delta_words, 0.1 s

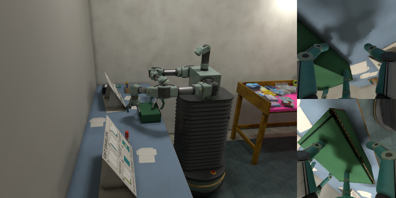R 56 816 1731, -32 95 -5, 60 16 -79, 116, tips 0 -67 146, 54 31 146, -59 35 146. L -115 838 1689, -3 95 31, -99 0 -11, 101, tips 0 58 147, 51 -29 147, -51 -31 147. Base. Camera 896, 0 40 92, 100 0 0

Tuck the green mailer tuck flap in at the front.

R right 1 down 4 away 1 tipaway 0 close 12t500508501i494497501m508495502 L right 0 close 1t500500500i500499500m501502500 B500500500
